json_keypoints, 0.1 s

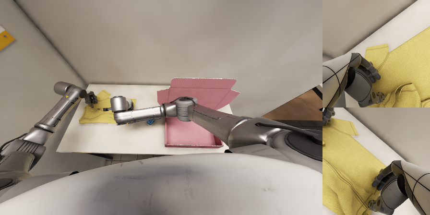R 519 179 42, -16 2 -99, 98 -8 -16, 32, tips 15 26 134, 25 75 135, 7 75 135, -11 75 131. L 625 442 39, -27 3 -96, -96 11 27, 32, tips 15 -27 134, 25 -75 136, 7 -75 135, -12 -75 131. Base. Camera 124 -6 723, 51 -7 -86, -13 -99 0
{"right": {"points": [538.7, 177.4, 160.4, 493.6, 181.2, 46.2, 544.9, 177.3, 37.7], "thumb": [14.6, 26.4, 134.3], "index": [24.9, 74.7, 135.2], "middle": [6.8, 74.8, 135.4], "ring": [-11.2, 75.3, 131.1]}, "left": {"points": [657.4, 438.7, 154.2, 600.3, 444.6, 45.6, 649.9, 439.0, 31.6], "thumb": [14.6, -26.9, 134.4], "index": [24.7, -74.9, 135.6], "middle": [6.7, -75.0, 135.5], "ring": [-11.6, -75.2, 131.1]}, "base": [0.0, 0.0, 0.000]}

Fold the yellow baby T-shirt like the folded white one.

{"right": {"points": [533.0, 176.5, 174.2, 494.9, 180.3, 57.5, 546.8, 176.3, 52.2], "thumb": [14.7, 26.2, 134.3], "index": [24.8, 74.8, 135.2], "middle": [6.7, 74.9, 135.4], "ring": [-11.2, 75.4, 131.1]}, "left": {"points": [656.8, 439.0, 171.3, 612.1, 443.2, 57.0, 663.2, 437.4, 48.7], "thumb": [14.7, -27.0, 134.3], "index": [24.7, -75.0, 135.5], "middle": [6.7, -75.0, 135.4], "ring": [-11.6, -74.8, 131.1]}}
